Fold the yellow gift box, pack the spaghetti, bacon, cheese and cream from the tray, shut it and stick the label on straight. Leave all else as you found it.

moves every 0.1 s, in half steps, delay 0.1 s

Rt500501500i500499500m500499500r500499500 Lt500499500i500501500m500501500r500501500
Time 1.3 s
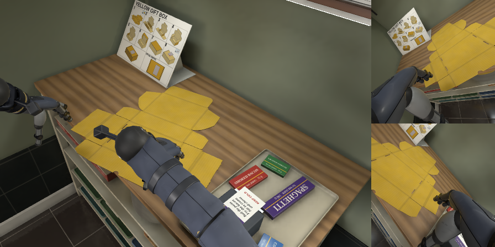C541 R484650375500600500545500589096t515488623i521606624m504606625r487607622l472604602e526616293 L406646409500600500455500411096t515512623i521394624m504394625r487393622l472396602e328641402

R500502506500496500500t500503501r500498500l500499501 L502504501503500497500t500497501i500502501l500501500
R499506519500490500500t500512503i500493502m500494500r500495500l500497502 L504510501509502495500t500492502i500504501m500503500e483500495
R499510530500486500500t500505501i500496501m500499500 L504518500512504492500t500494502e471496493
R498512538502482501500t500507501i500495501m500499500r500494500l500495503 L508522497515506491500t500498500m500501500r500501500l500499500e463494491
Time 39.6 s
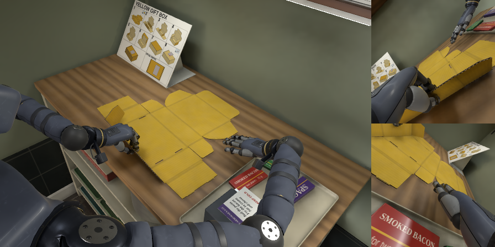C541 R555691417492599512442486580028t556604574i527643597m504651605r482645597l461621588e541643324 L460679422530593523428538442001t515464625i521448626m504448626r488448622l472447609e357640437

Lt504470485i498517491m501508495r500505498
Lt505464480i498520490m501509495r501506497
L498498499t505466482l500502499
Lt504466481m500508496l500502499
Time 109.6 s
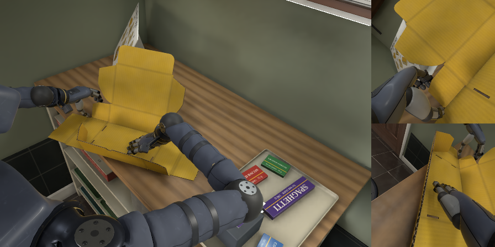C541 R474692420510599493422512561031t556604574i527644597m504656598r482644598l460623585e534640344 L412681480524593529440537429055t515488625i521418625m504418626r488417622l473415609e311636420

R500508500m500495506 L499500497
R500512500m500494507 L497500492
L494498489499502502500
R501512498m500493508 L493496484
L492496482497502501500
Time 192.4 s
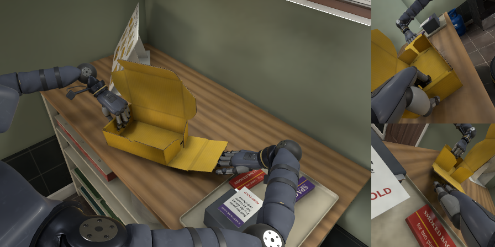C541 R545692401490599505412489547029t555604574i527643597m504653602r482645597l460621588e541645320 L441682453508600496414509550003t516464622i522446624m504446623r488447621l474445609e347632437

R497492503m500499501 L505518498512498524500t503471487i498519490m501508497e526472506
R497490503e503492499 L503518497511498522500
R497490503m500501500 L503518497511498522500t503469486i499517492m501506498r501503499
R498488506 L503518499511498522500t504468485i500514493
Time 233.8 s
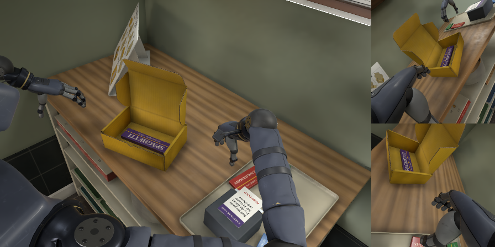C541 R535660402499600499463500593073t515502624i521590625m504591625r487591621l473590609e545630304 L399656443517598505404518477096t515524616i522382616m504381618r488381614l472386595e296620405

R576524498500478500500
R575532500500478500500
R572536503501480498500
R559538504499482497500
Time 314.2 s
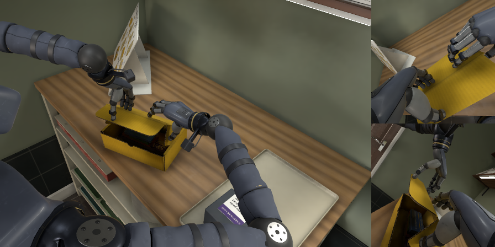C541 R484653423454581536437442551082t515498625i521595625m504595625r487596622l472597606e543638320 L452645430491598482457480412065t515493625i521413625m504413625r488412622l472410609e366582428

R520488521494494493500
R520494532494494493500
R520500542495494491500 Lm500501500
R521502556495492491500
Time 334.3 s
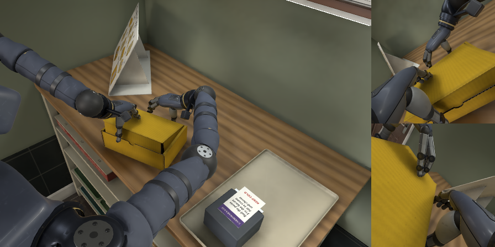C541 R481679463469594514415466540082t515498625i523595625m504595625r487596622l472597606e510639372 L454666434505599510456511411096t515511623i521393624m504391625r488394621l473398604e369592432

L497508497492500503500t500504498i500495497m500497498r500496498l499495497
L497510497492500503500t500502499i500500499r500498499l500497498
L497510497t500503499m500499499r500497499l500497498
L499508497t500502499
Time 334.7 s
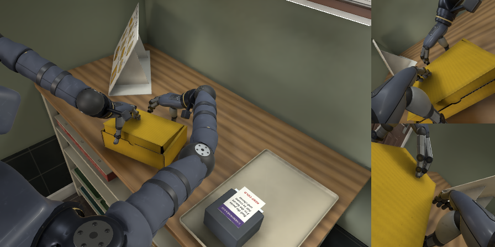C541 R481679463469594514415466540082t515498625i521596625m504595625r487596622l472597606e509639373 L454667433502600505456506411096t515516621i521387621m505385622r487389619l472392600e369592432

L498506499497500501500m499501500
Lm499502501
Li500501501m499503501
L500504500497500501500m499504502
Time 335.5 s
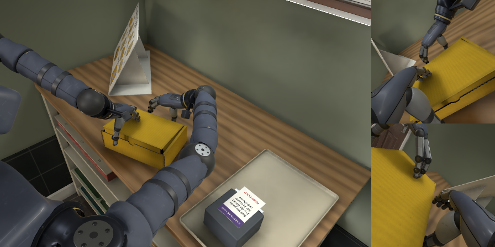C541 R481679463469594514415466540082t515498625i521596625m504595625r487596622l472597606e509639373 L453668433502600504455505411096t515518620i521389621m504385622r487387619l472390599e369593432

L498514499
L499512497m500506502
L499512497i500499500
L499512497
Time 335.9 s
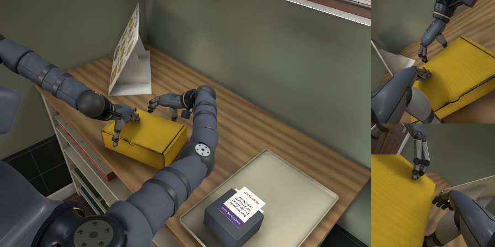C541 R481679463469594514415466540082t515498625i521596625m504595625r487596622l472597606e509639373 L453670433502600504455504411096t515518620i521389621m504387621r487387619l472390599e369594433

L501512498m500506502
L501512498
L499512497
L498512499m501506502
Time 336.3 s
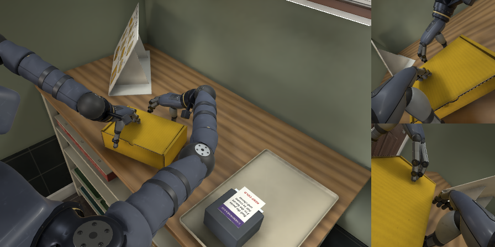C541 R481679463469594514415466540082t515498625i521596625m504595625r487596622l472597606e509639373 L453671433502600505456506411096t515518620i521388621m503387622r487387619l472390599e370594433

L498512499
hold
Lm501506502
hold
Rt500499500i500501500m500501500r500499500
Rt500496500i501505500m501504500r500483498l501492503 Lm502507503
Rt500492499i502508499m502507500r501454481l504466501
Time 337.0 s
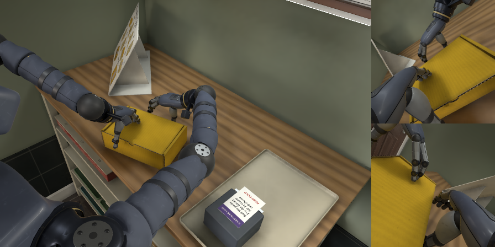C541 R481679463469594514415466540083t515498625i521596625m504595625r487596622l472597606e509639373 L453671433503600506456506411096t515518620i521388621m503387622r487387619l472390599e370594433

Rt501492499i502505500m502509500r502448456l507444481
Rt501494499i501503500m501507500r502467450l505453457
Ri501503499r501489469l502479458
Rl500499475 Lm502508502
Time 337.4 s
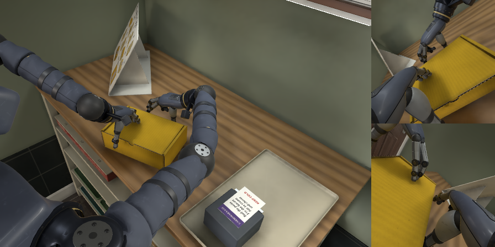C541 R481679463469594514415466540096t515489623i523604625m506605626r489541580l479540588e509639373 L453671433503600506456506411096t515518620i521388621m504387622r487387619l472390599e370594433

Rr501500498l500501492
Ri500503499r501500498
Rl501500498
Rr500500497l501501497
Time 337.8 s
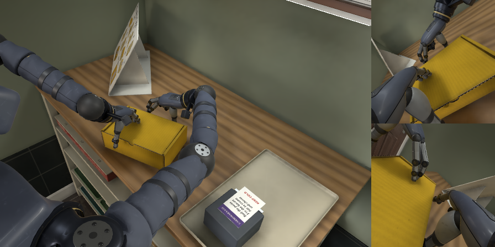C541 R481679463469594514415466540096t516488623i523603625m506606626r490540569l478538563e509639373 L453671433503600506456507411096t515518620i521388621m504388622r487387619l472390599e370594433

hold
Lm501508502
Rl500500499
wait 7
Lm501508503
hold
hold
hold
hold
hold
hold
R513482501500502500500 L501502498t500499500i500501500m502509503r500501500e499494497
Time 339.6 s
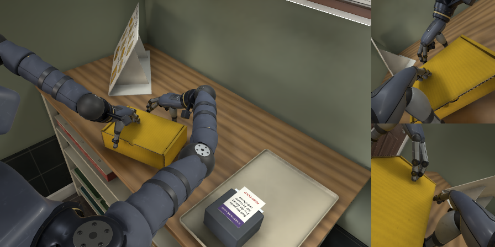C541 R481679463469594514415466540096t516488623i523605625m506606626r490540566l479539560e509639373 L453671433503600506456507411096t515518620i521388621m504388622r487387619l472390599e370594433

R525462502501506503500 L501490498i500503501m501505502r500502501l500502501e495486496
R536448497501508503500 L499476497t500498501i500502501m501506502l500501501
R542442491501508503500 L498464499t500498501i500502501m499502500r500502501l500502501
R548442489503510503500 L496462500t500496501i500502501m499500500
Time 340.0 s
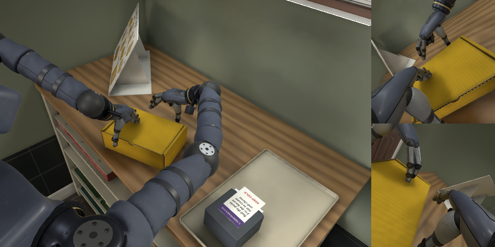C541 R486672463469594516417465543096t516488623i523605625m506606626r490540566l479539560e512636371 L453668433502600504455504411096t515517620i521390622m505393624r487389620l472392600e369592432

R549450485503510503500 L495468502t500498501i500502501m499499500r500502501l500502502
R549464479503510503500 L494478504500502500500t500498501i500502501r500502501
R551478471502510505500t499502501i500499501m500499500e545492458 L494486504500504500500t500492502i500505501m500502500r500503501l500503502
R554484463502510505500 L491488505500508500500t500498502i500501501m500499500
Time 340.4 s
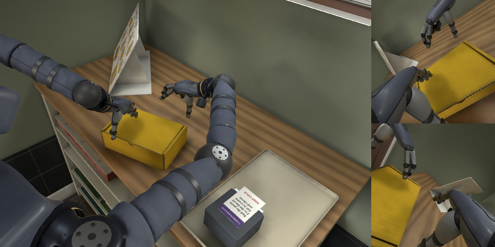C541 R496661460468593520421462548096t516488623i523605625m506606626r490540566l479539560e520632365 L452662433502600503455504411096t515514622i521393623m504393625r488391621l472394601e366589431

R558482457502512505500t500503501i500497501m500497500 L491488505499512502500t500494502i500504502m500502501r500504501l500502502
R560482453504512506500 L489488506499516502500t500501501i500501501m500502501
R562482447504512506500t500504501i500496501m500497500 L488488508500520500500t500499501m500503501r500504500
R564482444504512506500i500498501m500499500 L485490511500522500500i500501500m500503500r500502500l500501501e460500499
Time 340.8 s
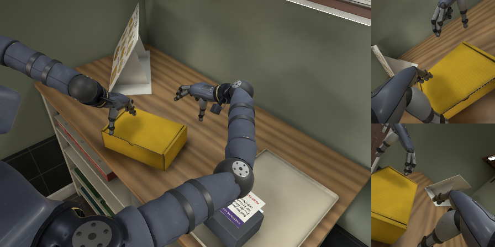C541 R509657451466591525427458554096t515491624i523603625m506603626r490540566l479539560e530633352 L450659434501600503447503415096t515508624i521396625m504394625r488395622l472397603e361589431

R564486442506512507500t500509502i500496501m500496500r500501498l500500498 L482490512499524502500t500497501i500503501m500504500r500503500l500502501
R566488438506510507500t500503500i500497500m501496500r500501500l500499500 L482490512499528502500t500494501i500501500m500501500
R567492436506510507500t500503500m501496500l500500501e528502429 L481490514499530502500t500487502i500505501m500501500r500504500l500503501
R565492436506510507500t500500499m500496500r500500501l500500501 L479492515497530501500t500498500i500502500l500501500
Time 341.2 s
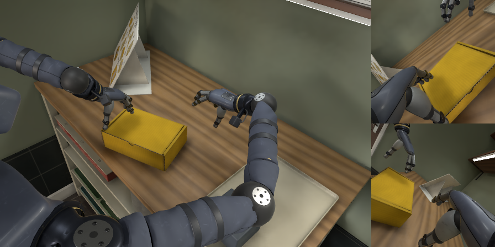C541 R523654439465588532434452558086t515498625i523598626m506600626r490540565l479539559e539634337 L447657437501600502432502426093t515506625i521398626m504398625r488399622l472400605e351590431

R565496436505510509500t500502499i500498499m500496500 L478494517497530501500t500491502i500503501m500505500r500504500l500502501
R560496436505508509500t500503500m500495500 L479494515499532502500t500503499i501494498m500503500l500495497
R558498435506506507500t500504500i500497500m500495500 L479494515499534502500t500501499i501500498m500505500r500504500l500501501
R557502434508504507500t500505500i501496500m500495500e508502443 L478494517499536502500t500504498i500501498m500505500
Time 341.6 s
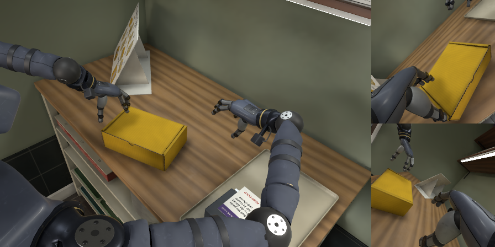C541 R537652425463584539441446560080t515499624i523595625m506595626r490540566l478539560e543636322 L442655440500600501417501444080t515498626i521405627m504401625r488403622l472401605e342594431

R555504432507504509500i501495500m500495500e505508446 L476496516499536502500t500500499i500505499r500504500e469516496
R556506425509506510500t500504500m500495500e501524444 L478494517499534502500t500498499i500501499m500504500r500502500l500503501
R554506418511506511500t500504500i500496500m500495500e496532445 L481494516499534502500t500492501i500502501r500503500l501506502
R552510413511504511500t500504500i500495500m500495500e493532443 L481496514499534502500t500479500i500509500m500506499
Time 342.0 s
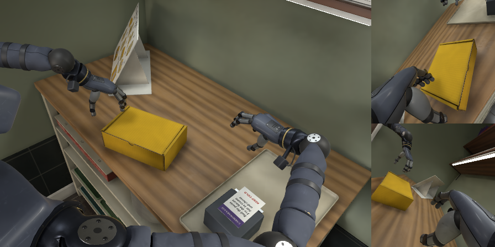C541 R549653410459579546448439559070t515505625i524590625m506588626r490540566l478539560e544638309 L437654444499600501405499468078t515500625i521407626m504406625r488407622l472403606e335597430

R549512410513504512500t500507500i500492500m500495500e491530447 L481496514499532502500t500498500i500501500m500501500r500503500l500502501
R547514411513504512500t500504500i500495500m500495500e489532452 L481498514499530502500t500493500i500504500m500503500l500502501
R544514412511502509500t500507500i500495500m500495500e488528461 L483498515499530502500t500507499i500499499r500503500l500503501
R537514420511502509500t500504500i500495500m500495500e489526470 L484502513499526502500
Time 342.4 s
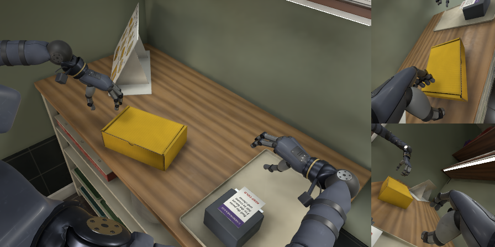C541 R560655391455571555455429554056t515511625i524583625m506582626r490540566l478539560e542645297 L433653447498600501400498492065t515490625i521411626m504410625r488410621l472407608e333602430

R531512428510502508500i500495500m500495500e488524476 L485500511499524502500t500504499i500500499m500502500r500502500l500502501
R526512441508500507500t500503500i500495500m500495500e491522485 L485500509499522502500i500501500
R520510456506500507500t500504500i500495500e494520493 L490500509500518500500
R509506478t500504500e496512499 L496500505
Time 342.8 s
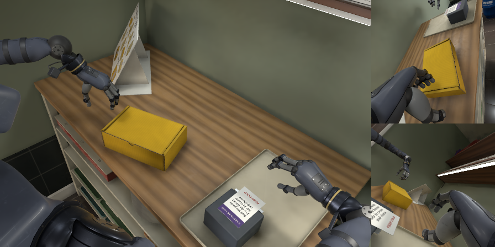C541 R567657375452563561460423549046t515515625i524577626m506576626r490540566l478539560e540650291 L430653449497600501401497511065t515493624i521413625m504412625r488412621l472410609e332605431

Rt500502500m500498500
R498502499t500507499i499496499m500496499r500500498l500500499 L498500499500500500500
Rt499502500i499500500m500500499r500499500l501500500 L498500499
Ri500501500m500501500
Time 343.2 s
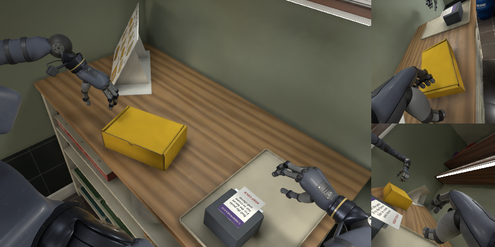C541 R568658372451562562462421548038t515519624i524573625m506572625r490540566l478539559e539651291 L429653450497600501401497515065t515493624i521413625m504413625r488412622l473411609e332606431

R500506494501500503500r500500501
R501512487505500504500t500499500e493516497
R499516482507502505500e489526496
R498520478507502505500e485530494
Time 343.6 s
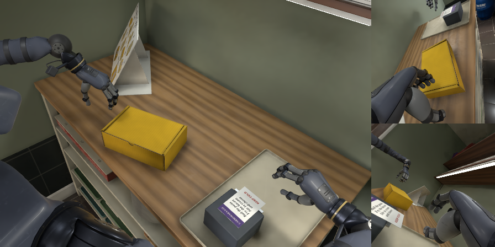C541 R568659370450560563463420547038t515520625i524574625m506573625r490540566l479539560e539653290 L429653450497600501401497515065t515493624i521413625m504413625r488412622l473411609e332606431

R497522475509502506500e484532496
R497522475508502507500e484534498
R494522476508500507500e484534498
R494524476509500506500e484534498
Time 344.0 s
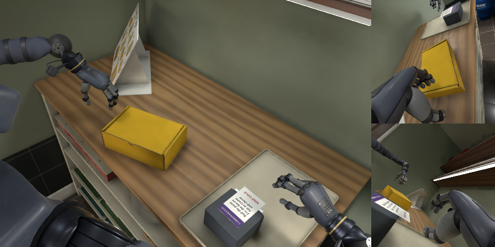C541 R568663366449554567467416543039t515520624i524574625m506573625r490540566l479539560e535660289 L429653450497600501401497515065t515493624i521413625m504413625r488412622l473411609e332606431

R494520478509500506500e484526496
R493516480506500507500t500501500i500499500
R491514484505500504500
R490514487505502504500
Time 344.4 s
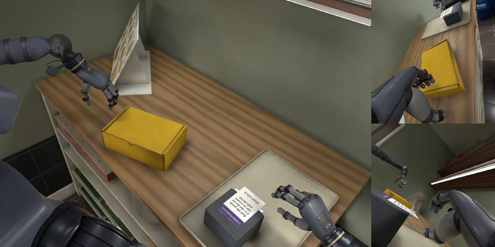C541 R567667361447547570472412538038t515520624i524573625m506573625r490540566l479539560e532665288 L429653450497600501401497515065t515493624i521413625m504413625r488412622l473411609e332606431

R489512489505502504500
R489510491505500504500
R488510493
R488508493504500501500e486518497
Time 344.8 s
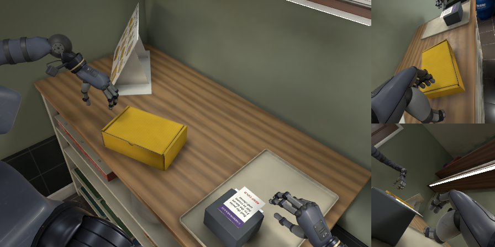C541 R564670358446543573475410535037t515521624i524573625m506573625r490540566l479539560e529669285 L429653450497600501401497515065t515493624i521413625m504413625r488412622l473411609e332606431

R487506495504500501500e485520500
R491504496e488516504
R494502498
hold
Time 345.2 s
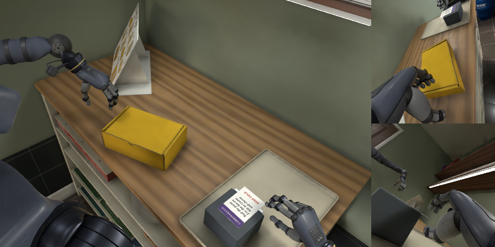C541 R562671357446541574475409533037t515521624i524573625m506573625r490540566l479539560e526672285 L429653450497600501401497515065t515493624i521413625m504413625r488412622l473411609e332606431

hold
hold
R495500507t500503500i500499500m500498500
R488500514t501508499i500497500m500496499r500500498l500500498
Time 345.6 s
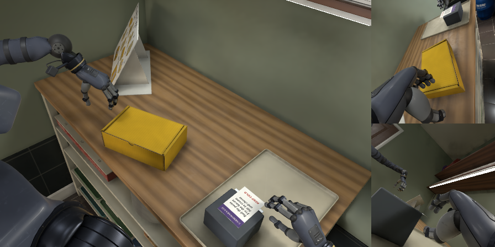C541 R562672357446541573475409533037t515521624i524573625m506573625r490540566l479539560e526673285 L429653450497600501401497515065t515493624i521413625m504413625r488412622l473411609e332606431

R484500517t500502500i500499500m500499500r499500500l499500500
R484498517t500507498i500496499m500497499r500500498l500500499
R485498516t499500500i500499500m500500501r500500501l500500501
R488498514t500505499i500497500m500497500r500500499l501500499
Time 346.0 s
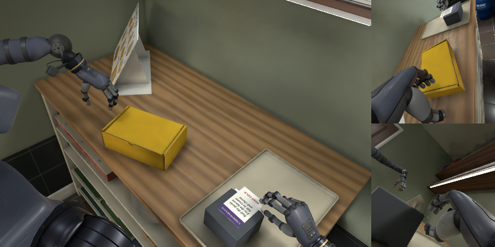C541 R558671361446541573475409533027t515527623i524569625m506570625r490540565l479539559e525674285 L429653450497600501401497515065t515493624i521413625m504413625r488412622l473411609e332606431

R488500513t500497501i500500501m500499501r500500501l500500501
R489500511t500503500i500498500m500497499r500501500l500500499
R493500508t500500501i500497500m500497500r500500501l500500501
R496500505t500502500i500498500
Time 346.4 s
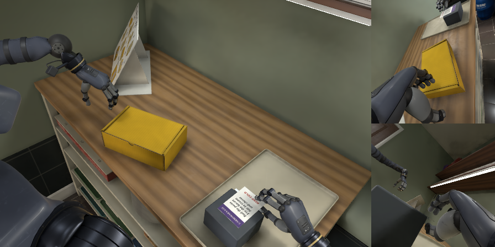C541 R556671364446541573475409533024t515528624i524568625m506568625r490540565l479539559e523676285 L429653450497600501401497515065t515493624i521413625m504413625r488412622l473411609e332606431

R497502503t501508498i499495499m500495499r500500498l500500499
Rt500501500i500499500m500499500r500501500l501500500
Rt500506499i500496499m500497499r500500499l500500499
Rt500498501i500501500m500500501r500500501l500500501
Rt500504499i500497499m500497499r500500499l500500499
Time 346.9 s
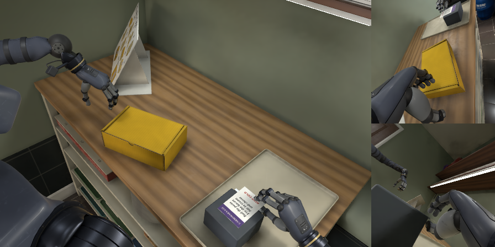C541 R556672364446541573475409533015t515534623i524563625m506564624r490540565l479539559e523676285 L429653450497600501401497515065t515493624i521413625m504413625r488412622l473411609e332606431

Rt500500501i500498501m500496501r500500501l500500501
hold
Ri500497501
Rt500504499i500498499m500498499l501500500
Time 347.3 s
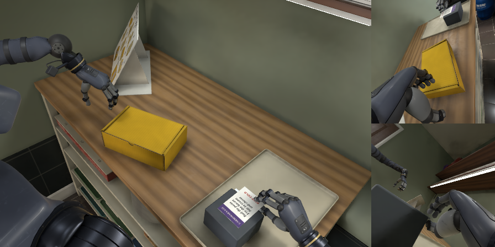C541 R556672364446541573475409533012t515534624i523561626m506560626r490540566l478539560e523676285 L429653450497600501401497515065t515493624i521413625m504413625r488412622l473411609e332606431

Rt500502500i500496500m500496500
Rt500504500i500495500m500495500
Rm500496500
Rt500503501i500494500m500495500
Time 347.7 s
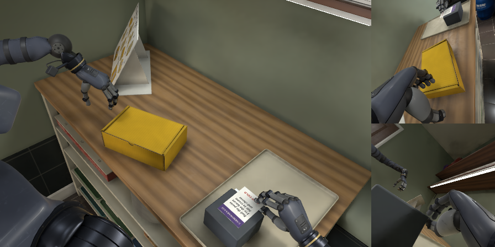C541 R556672364446541573475409533004t515537624i524556626m506555625r490540566l479539559e523676285 L429653450497600501401497515065t515493624i521413625m504413625r488412622l473411609e332606431

Rt499503500i500495500m500495500
Rt500505500m500499500
Rt500505498i499497498m500498498
Rt501511496i498495498m499495497r500500498l500500498
